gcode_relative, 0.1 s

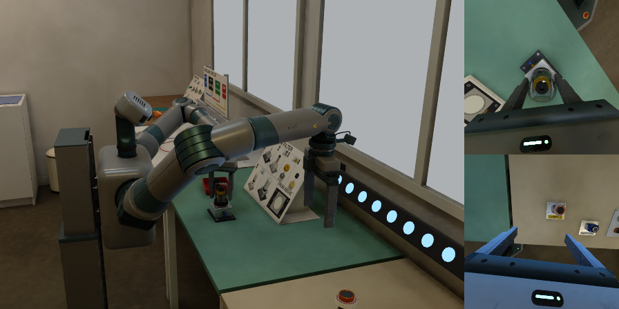R 540 -480 338, 0 0 -100, 0 -100 0, 128. L 430 254 89, -1 0 -100, -87 49 0, 69. Base. Camera 39 -1575 890, 22 92 -31, 97 -23 0

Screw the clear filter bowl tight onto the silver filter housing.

T2 G91 G1 X-0.1 Y0.3 Z0.4 A0.2 B-0.1 C11.8 S68.7
